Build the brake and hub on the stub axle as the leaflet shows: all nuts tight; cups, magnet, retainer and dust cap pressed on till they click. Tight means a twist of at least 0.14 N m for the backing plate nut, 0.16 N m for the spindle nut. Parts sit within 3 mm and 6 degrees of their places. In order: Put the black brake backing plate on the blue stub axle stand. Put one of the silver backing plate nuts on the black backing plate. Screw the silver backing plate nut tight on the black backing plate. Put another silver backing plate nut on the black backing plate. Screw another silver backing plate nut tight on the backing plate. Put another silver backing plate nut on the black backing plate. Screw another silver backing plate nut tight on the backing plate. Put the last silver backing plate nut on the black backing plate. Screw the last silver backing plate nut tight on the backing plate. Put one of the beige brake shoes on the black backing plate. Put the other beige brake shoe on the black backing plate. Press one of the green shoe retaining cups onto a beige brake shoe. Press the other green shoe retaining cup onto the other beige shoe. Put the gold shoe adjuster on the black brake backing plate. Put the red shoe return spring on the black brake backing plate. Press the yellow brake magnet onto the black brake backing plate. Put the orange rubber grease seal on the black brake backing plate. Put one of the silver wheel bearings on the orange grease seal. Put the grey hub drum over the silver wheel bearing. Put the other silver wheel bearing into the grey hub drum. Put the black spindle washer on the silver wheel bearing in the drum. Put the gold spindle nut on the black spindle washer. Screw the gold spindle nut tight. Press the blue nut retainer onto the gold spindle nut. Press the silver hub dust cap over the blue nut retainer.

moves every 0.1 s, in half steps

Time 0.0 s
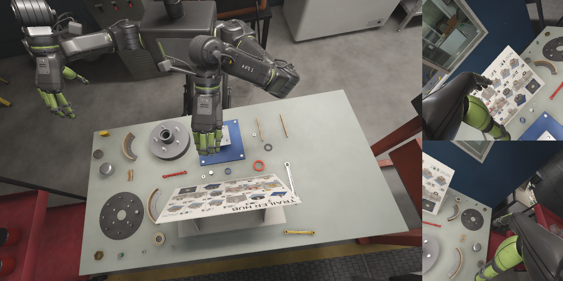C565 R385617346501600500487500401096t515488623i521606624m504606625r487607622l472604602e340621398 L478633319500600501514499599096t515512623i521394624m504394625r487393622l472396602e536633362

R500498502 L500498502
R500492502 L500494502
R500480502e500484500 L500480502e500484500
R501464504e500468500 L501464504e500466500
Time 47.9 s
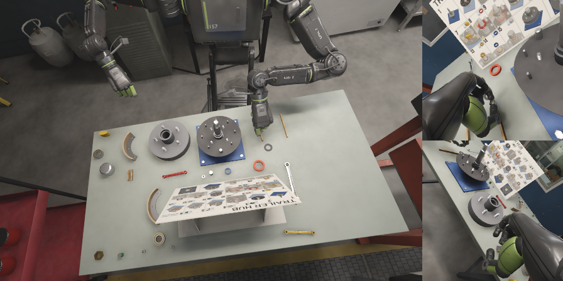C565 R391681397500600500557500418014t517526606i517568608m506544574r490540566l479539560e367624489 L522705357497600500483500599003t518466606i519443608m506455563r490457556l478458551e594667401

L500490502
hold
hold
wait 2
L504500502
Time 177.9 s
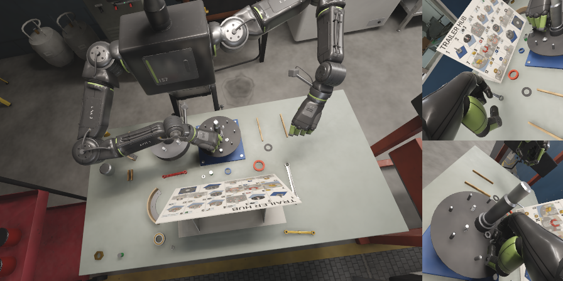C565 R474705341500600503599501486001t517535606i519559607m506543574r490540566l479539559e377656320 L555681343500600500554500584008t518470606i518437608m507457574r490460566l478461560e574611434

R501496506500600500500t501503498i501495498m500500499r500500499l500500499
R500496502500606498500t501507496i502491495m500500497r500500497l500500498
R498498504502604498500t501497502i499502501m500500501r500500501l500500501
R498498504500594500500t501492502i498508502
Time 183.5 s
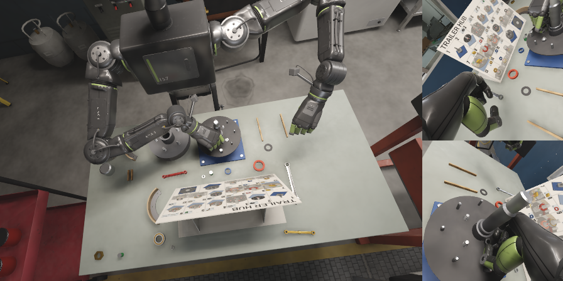C565 R476704343500600502596501471005t523533606i518564608m507543574r490540566l479539560e381662321 L556681344500600500554500584008t518470606i518437608m507457574r490460566l478461560e574611434

R493502491498418498500t494503500i501495500e473432476
R493500495501456494500e487462488
R494498499502504498500t499501500i500499500e498510504
R498498504502554500500t500504498i500496498m500500499r500500499l500500499e509556521
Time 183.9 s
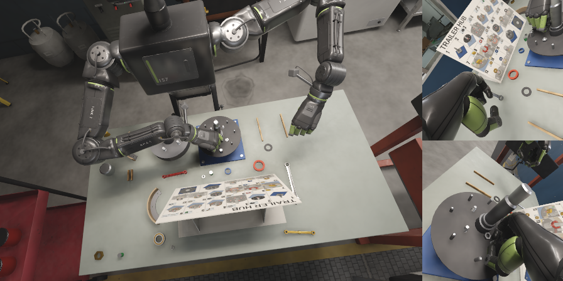C565 R474705341500600503599501489003t518534606i518561608m507543574r490540566l479539560e377654319 L555681343500600500554500584008t518470606i518437608m507457574r490460566l478461560e574611434

R499498504502588500500t500501500i500499500m500501500r500501500l501500500
R500496502500602498500t500502498i501495498m500500499r500500499l500500499
R498498502500606498500t500499501i500501501m500500501r500500501l500500501e575568528
R498498504502606500500
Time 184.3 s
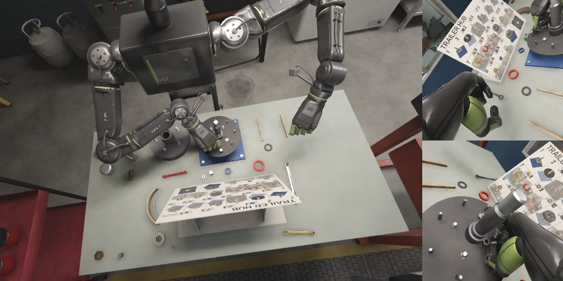C565 R474705342503600503566500425000t518535606i519558607m507543574r490540566l478539560e386670325 L555681344500600500554500584008t518470606i518437608m507457574r490460566l478461560e574611434

R498498502500586500500t500494501i499506501
R498496502498544500500
R498498502498492500500r500500499
R500500500498444502500t502497501m500500499e453464476
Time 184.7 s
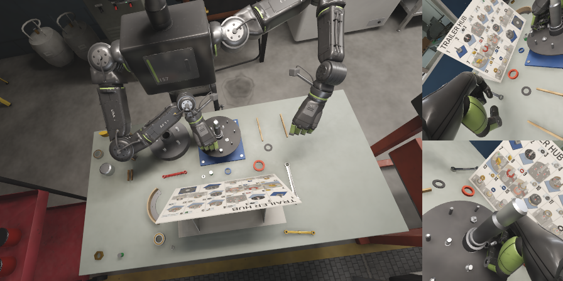C565 R475705342503600502552500415008t517530606i518563608m507543575r490540566l478539560e394675329 L555681344500600500554500584008t518470606i518437608m507457574r490460566l478461560e574611434

R500498500498412502500i500501500
R498496500498400500500t500500501
R498498502498398498500t500501500
R496500498498398500500t496501500
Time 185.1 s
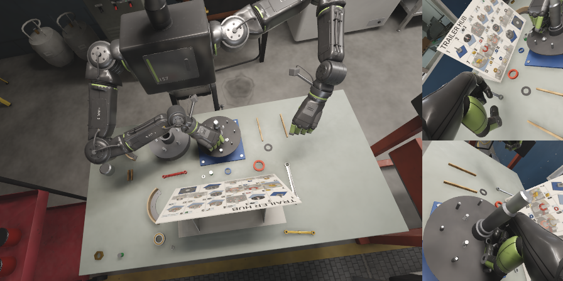C565 R475705342500600502596501471005t521534606i518564608m507543574r490540566l478539560e381663322 L556681344500600500554500584008t518470606i518437608m507457574r490460566l478461560e574611434

R493500493498418498500t494497500e473428472
R495496495501458496500
R496498499
R499498504500498498500t501500500
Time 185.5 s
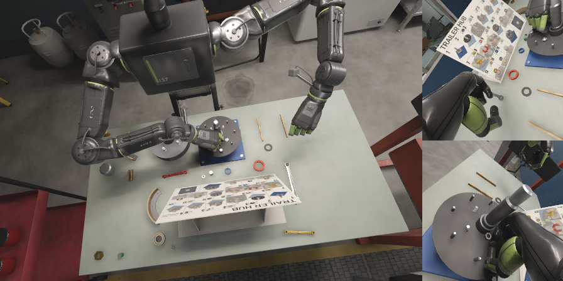C565 R474705341500600503600500498008t517530606i518564608m507543574r490540566l478539560e377653318 L555681343500600500554500584008t518470606i518437608m507457574r490460566l478461560e574611434

hold
hold
R498498500500498500500t500502500l500500499
R496500499500504500500t500507497i501493497m500500499r500500499l501500498
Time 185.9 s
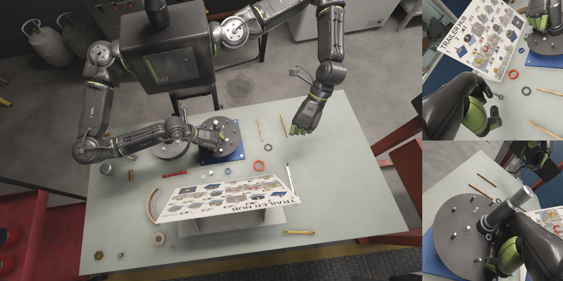C565 R475705341500600503600500499007t518531606i518564607m507543574r490540566l478539560e377653318 L555681344500600500554500584008t518470606i518437608m507457574r490460566l478461560e574611434

R496500501502538500500t499504500i500496500m499500500r500500501l501500500
R496498503502576500500t501508497i501492497m500500499r500500499l500500499
R498496504502596500500t500499501i500499501m500500501r500500501l500500501
R500496502500602500500t501508496i502491496m500500498r500501498l500500498
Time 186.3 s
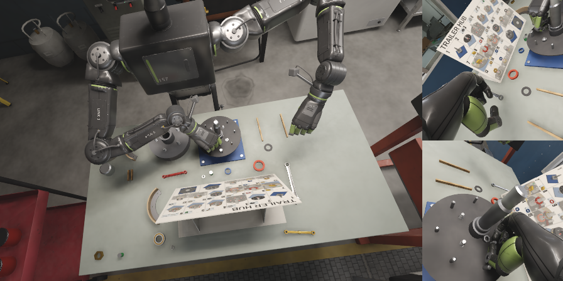C565 R474705341501600503584501446000t517537605i519557606m506543573r490540566l479539559e380664322 L555681344500600500554500584008t518470606i518437608m507457574r490460566l478461560e574611434

R500498502500604500500t502511494i503489494m500500497r500500497l501500497e585564529
R499498504500600498500t502509495i502492495m500500498r500500498l501500498
R499498504500564500500t501505498i498496497
R500496498498520500500t500497501i495506503m500500502r500500502l500500502
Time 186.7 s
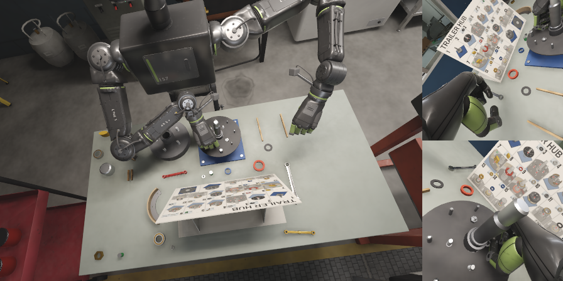C565 R475705342503600502543500410000t516539604i521552604m506543571r490540563l479539557e395676329 L555681344500600500554500584008t518470606i518437608m507457574r490460566l478461560e574611434

R499498496498466502500t500491503i496511504m500500503
R497498496498424502500t501491503i497512504r500500502e434450465
R496500499498404500500t502492503l500500501
R498498502498398500500t501497501i500503501l500500501
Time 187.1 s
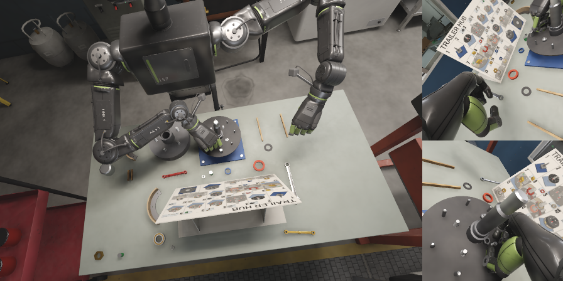C565 R475705342501600503584500445008t521531607i518564608m506543574r490540566l479539559e385667324 L555681344500600500554500584008t518470606i518437608m507457574r490460566l478461560e574611434

R498498502498398500500t499499500
R495500495498404498500t495503500i501495500
R491500495501436496500t497503498i501494497m500500499l500500499
Rt500514493i502486492m500500497r500500498l500500498
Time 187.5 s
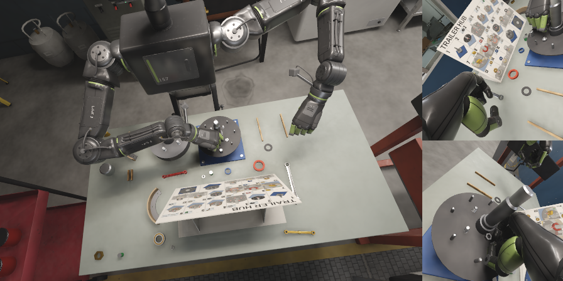C565 R474705341500600503600500498001t518535605i519559606m506543573r490540566l479539559e377654319 L555681343500600500554500584008t518470606i518437608m507457574r490460566l478461560e574611434

R498500504502528498500t503522487i504481487r500500497l501500497
R499498504502576500500t502517490i503486492m500500497
R500498502502598500500t502514493i502488494m500500497r500500497l501501497
R500500502502604498500t502509495i501492496m500500497r500500497
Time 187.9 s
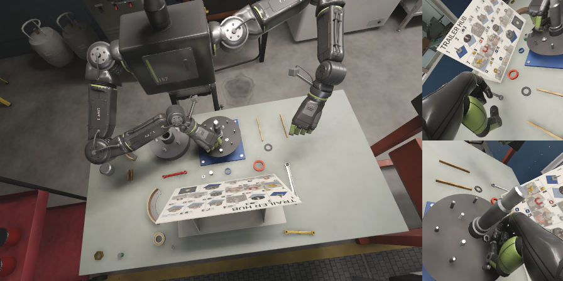C565 R474705341501600503584500446000t516538605i520556605m506543569r491540562l479540555e380664322 L555681344500600500554500584008t518470606i518437608m507457574r490460566l478461560e574611434

R500500502502606498500t502505497i500495498m500500497l500500498
R500500502502600500500t502503498i500497499r500500498l500500498
R499500504500564502500t501502499i501499499m500500501r499500500l501500500
R499500504498518502500t500500501i500501500r500500501l500500501e526506505
